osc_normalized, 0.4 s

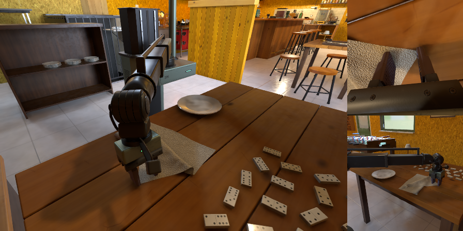R 642 -594 15, 13 -1 -99, -11 -99 0, 40. Camera 906 -750 359, -62 61 -50, 70 71 1

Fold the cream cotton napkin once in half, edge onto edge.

[0.008, 0.011, -0.010, 0.019, 0.181, -0.004, 0.37]
